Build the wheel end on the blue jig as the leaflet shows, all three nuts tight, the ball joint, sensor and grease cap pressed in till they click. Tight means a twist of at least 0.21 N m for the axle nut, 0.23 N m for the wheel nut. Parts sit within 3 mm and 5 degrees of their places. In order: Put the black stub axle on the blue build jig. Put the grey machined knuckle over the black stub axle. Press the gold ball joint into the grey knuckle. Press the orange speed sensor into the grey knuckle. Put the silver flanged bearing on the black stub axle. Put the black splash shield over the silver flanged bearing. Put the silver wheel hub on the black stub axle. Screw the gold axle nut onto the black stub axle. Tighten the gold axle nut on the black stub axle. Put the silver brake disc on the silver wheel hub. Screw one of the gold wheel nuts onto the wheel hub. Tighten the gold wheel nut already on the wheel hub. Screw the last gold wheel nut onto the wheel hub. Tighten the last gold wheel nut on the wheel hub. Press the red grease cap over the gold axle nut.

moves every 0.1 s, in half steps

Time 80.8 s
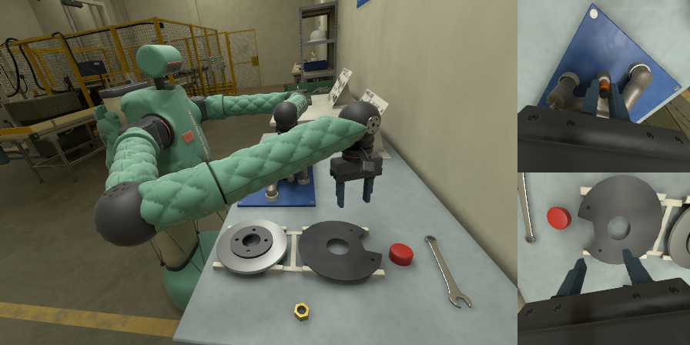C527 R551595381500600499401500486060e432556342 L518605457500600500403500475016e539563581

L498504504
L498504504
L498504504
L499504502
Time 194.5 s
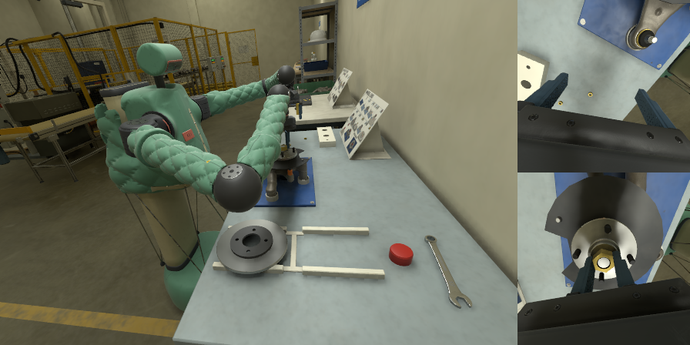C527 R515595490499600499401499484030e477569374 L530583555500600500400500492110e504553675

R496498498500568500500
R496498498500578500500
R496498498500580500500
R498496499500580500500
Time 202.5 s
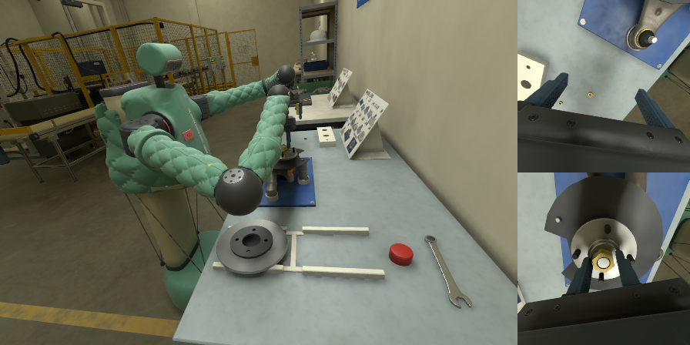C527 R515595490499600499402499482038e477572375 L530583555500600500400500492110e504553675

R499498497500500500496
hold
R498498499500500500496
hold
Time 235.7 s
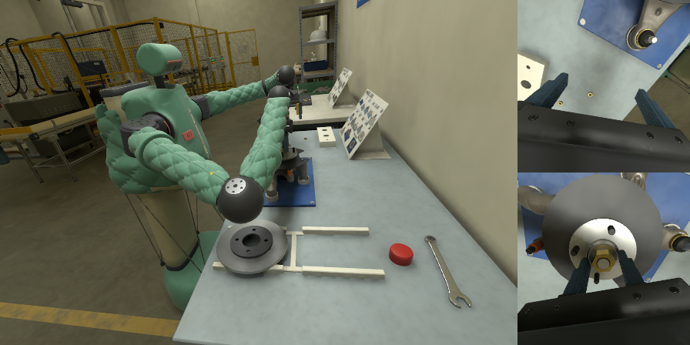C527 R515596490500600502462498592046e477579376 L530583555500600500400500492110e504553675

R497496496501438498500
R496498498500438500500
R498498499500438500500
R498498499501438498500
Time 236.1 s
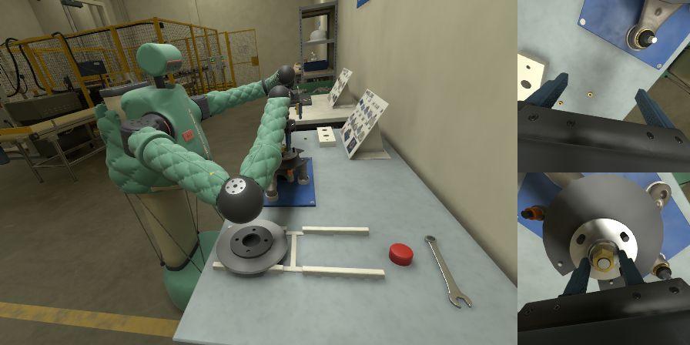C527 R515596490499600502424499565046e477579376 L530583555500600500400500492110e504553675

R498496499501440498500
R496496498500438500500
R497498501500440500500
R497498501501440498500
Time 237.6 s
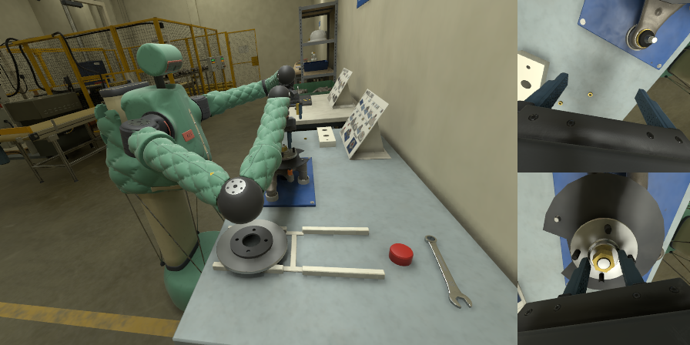C527 R515596490499600501402500482046e477579376 L530583555500600500400500492110e504553675

hold
hold
R496496498500500500496
hold
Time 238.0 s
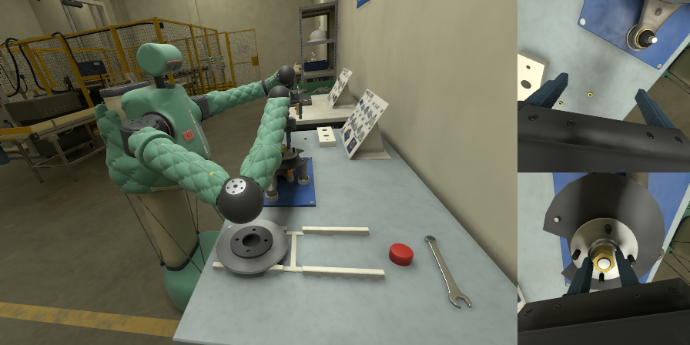C527 R515596490499600501402499482037e477579376 L530583555500600500400500492110e504553675

R498498499500500500496
R498498499
R498498499501500498496
hold
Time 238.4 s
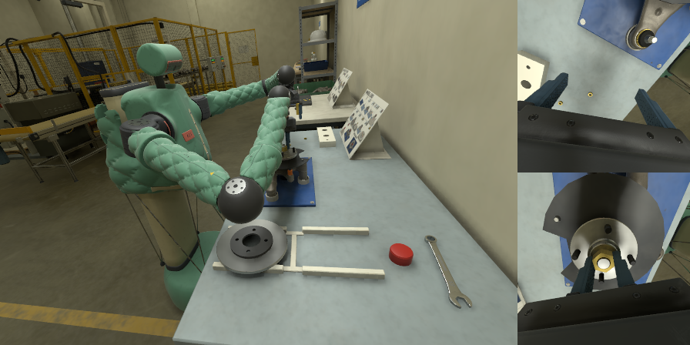C527 R515596490499600501402500482030e477579376 L530583555500600500400500492110e504553675

R496496498500500500496
hold
hold
hold
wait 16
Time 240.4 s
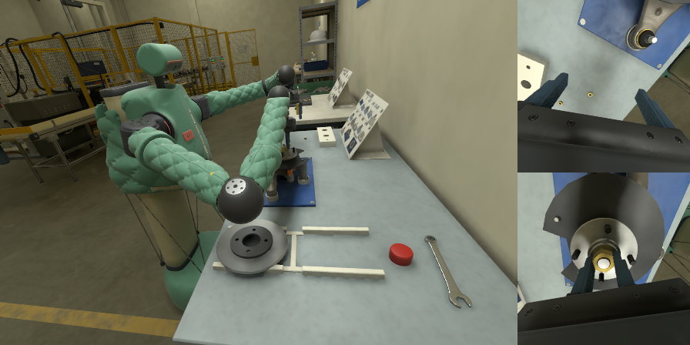C527 R515596490499600501402500482030e477579376 L530583555500600500400500492110e504553675

R498498499500504500500
R498498499500516500500
R498498499500526500500
R498498499500530500500
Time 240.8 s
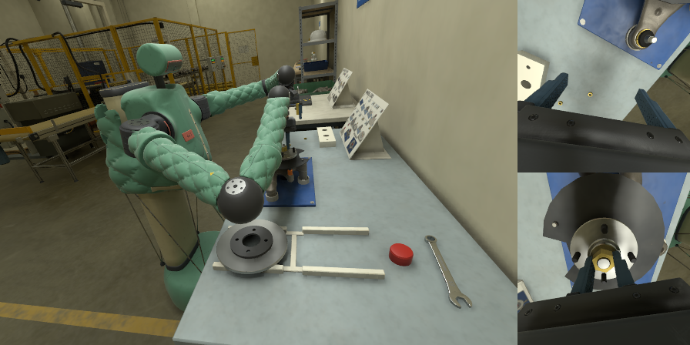C527 R515596490500600501400500495030e477579376 L530582555500600500400500492110e504553675

R498498499500532500500
R498498499500532500500
R498498499500530500500
R496498498500530500500
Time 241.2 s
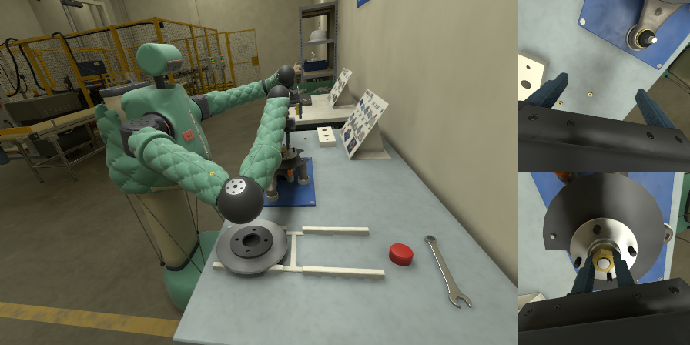C527 R515596490500600501402500519030e477579376 L530583555500600500400500492110e504553675

R496498498500532500500
R496498498499530502500
R496496498502530501500
R498496499502530501500
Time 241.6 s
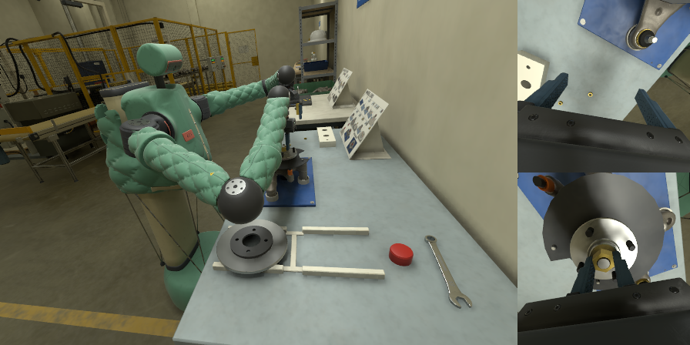C527 R515596490500600502409499541030e477579376 L530583555500600500400500492110e504553675

R498498499500532500500
R496498498500532500500
R496498498499530502500
R498498499499530502500
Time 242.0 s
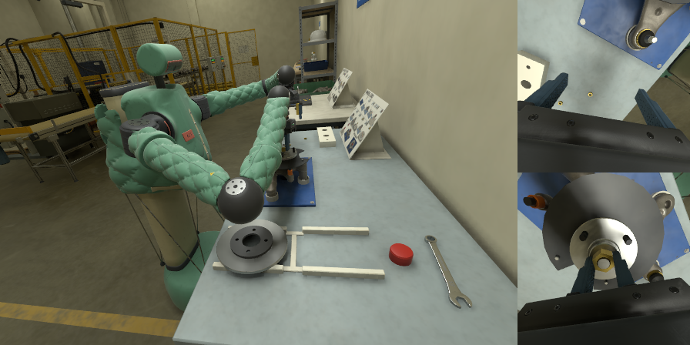C527 R515596490500600501421499561030e477579376 L530583555500600500400500492110e504553675

R498496499502532501500
R496496498502530501500
R496496498500526500500
R496498498500516500500
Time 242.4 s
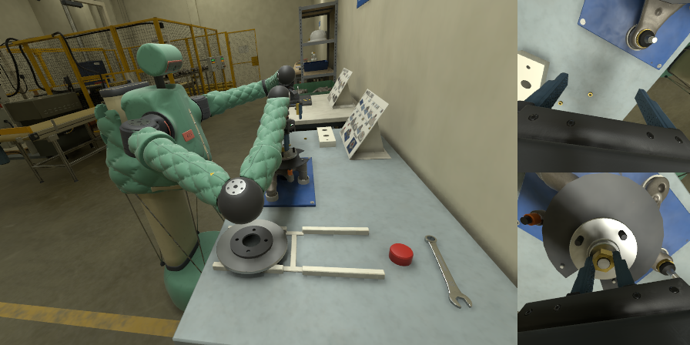C527 R515596490500600502435499576030e477579376 L530583555500600500400500492110e504553675

hold
hold
R496496498500508500500
R498498499501534503500
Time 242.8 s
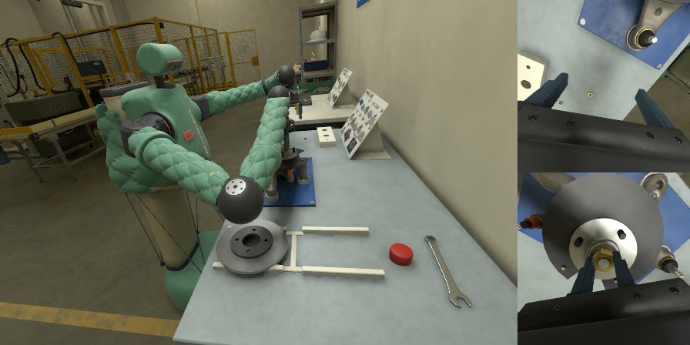C527 R515596490500600502440499580030e477579376 L530583555500600500400500492110e504553675

R498498499501556503500
R496498498500566500500
R496496498500568500500
R496496498501568503500
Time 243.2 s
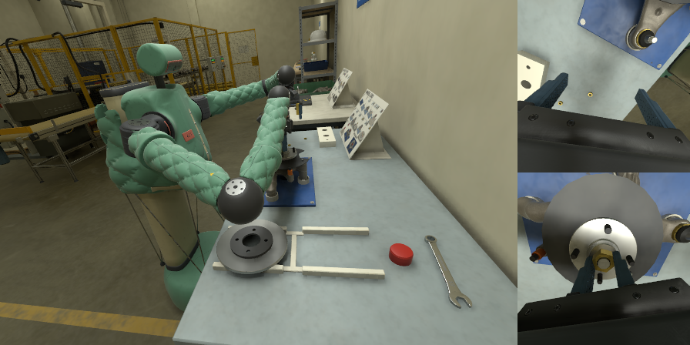C527 R516596490500600502485498599030e477580376 L530583555500600500400500492110e504553675

R496496498501568503500
R498496499500566500500
R498496499500568500500
R498496499500568500500
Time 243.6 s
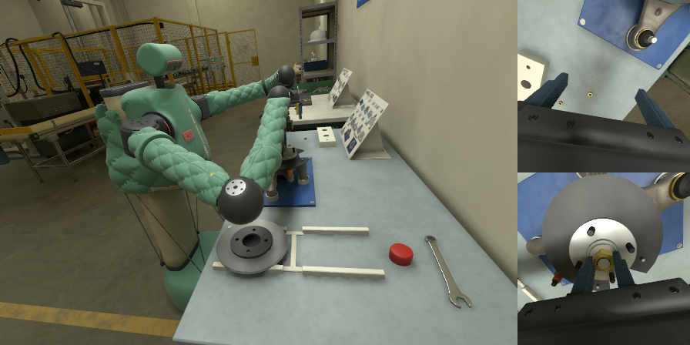C527 R516596490501600502536498593030e477580376 L530582555500600500400500492110e504553675

R498496499501566503500
R498496499501568503500
R498496499500568500500
R498498499500568500500
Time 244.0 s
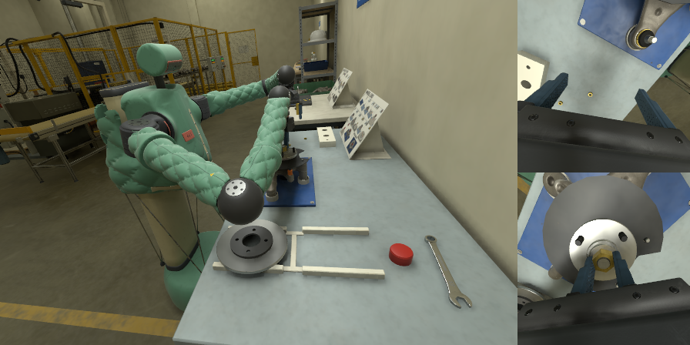C527 R516596489500600501577499564030e477580376 L530582555500600500400500492110e504553675

R498498499500568500500
R498498499500558500500
R498498499500536500500
hold
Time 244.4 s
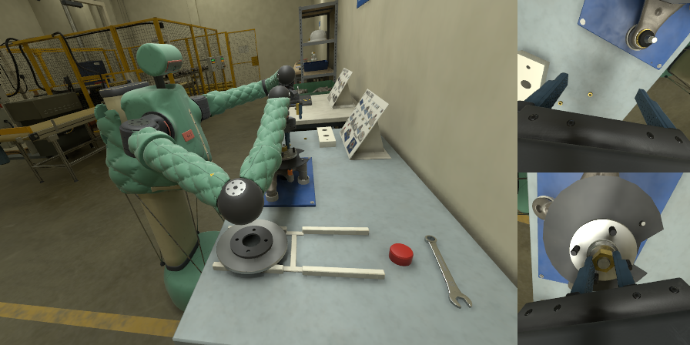C527 R516596489500600501593499536030e477580376 L530583555500600500400500492110e504553675

R498498499500498500500
hold
hold
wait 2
R498498499500500500516
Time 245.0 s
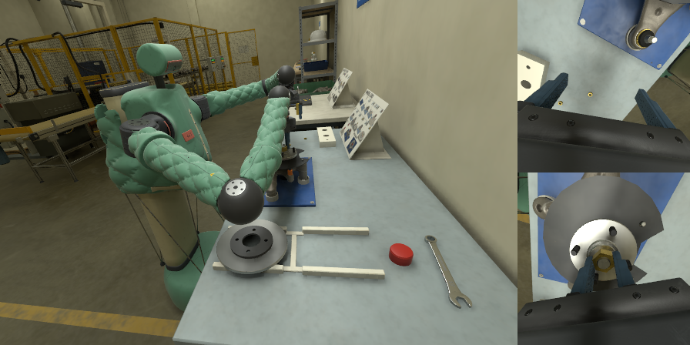C527 R516596489500600501593499537030e477580376 L530583555500600500400500492110e504553675

hold
hold
hold
hold
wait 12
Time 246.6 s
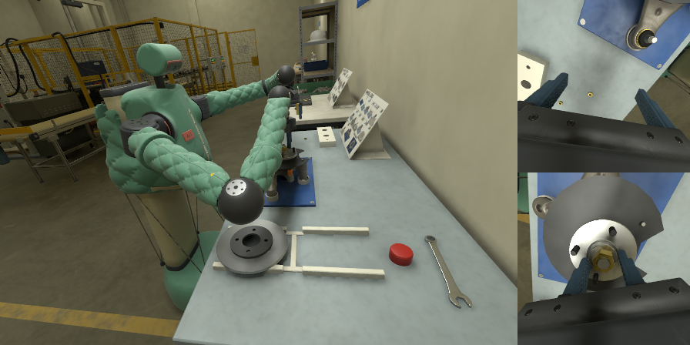C527 R516596489500600501593500537046e477580377 L530583555500600500400500492110e504553675

R496496498500494500500
R496496498501472498500
R496498498501450498500
R496498498500440500500
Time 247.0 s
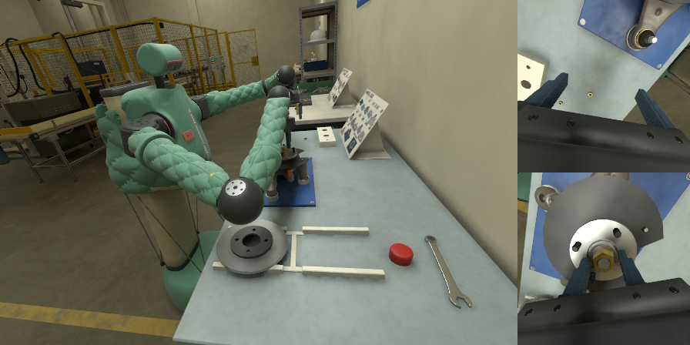C527 R515596489501600501584499555046e477580376 L530583555500600500400500492110e504553675

R498498499500438500500
R498498499501438498500
R498498499501438498500
R498496499501440498500
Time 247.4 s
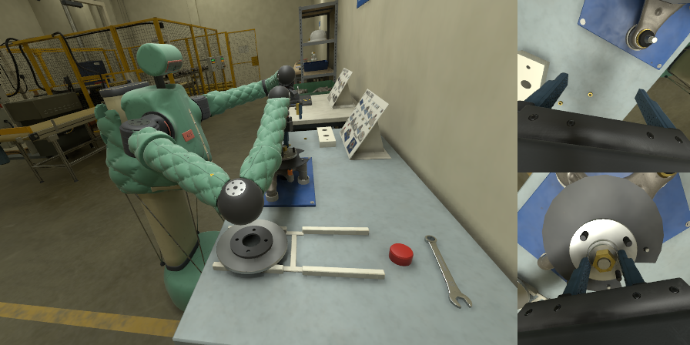C527 R516596490500600502550499587046e477580376 L530583555500600500400500492110e504553675

R498496499501440498500
R496498498500444500500
R496498498500468500500
hold
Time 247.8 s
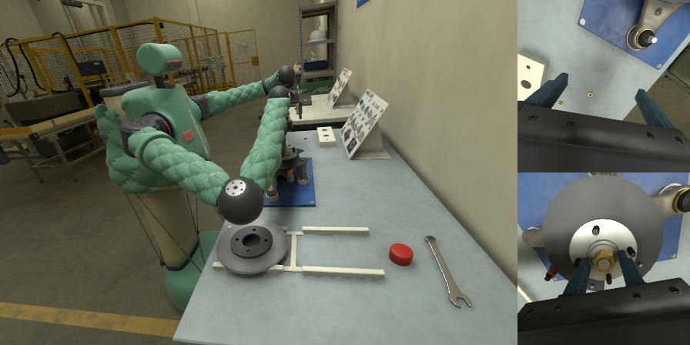C527 R516596490500600502515498599046e477580376 L530583555500600500400500492110e504553675

hold
R498498499500500500500
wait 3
R496496498500500500496
hold
hold
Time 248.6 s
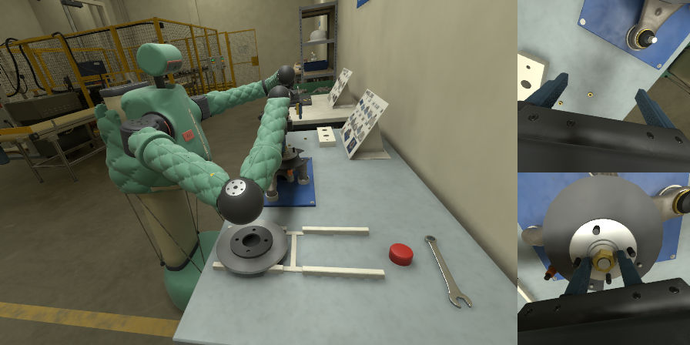C527 R516596490500600502515498599042e477580376 L530583555500600500400500492110e504553675

R498498499501500498496
hold
R496498498500500500496
hold
